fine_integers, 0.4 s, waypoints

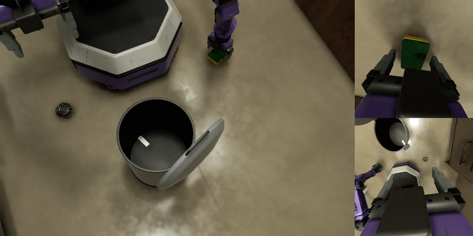R 462 -226 787, 0 0 -100, 0 -100 0, 94. L 242 378 41, -3 5 -100, -92 -39 0, 94. Camera 862 -158 1278, -30 17 -94, 42 91 3
46169,-22631,78690,-31409,-1,-2,9400,24183,37753,4113,-25905,17224,798,9400

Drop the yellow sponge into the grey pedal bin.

46154,-22648,78692,-31414,1,0,9400,24140,37945,1954,-25872,17189,782,9400
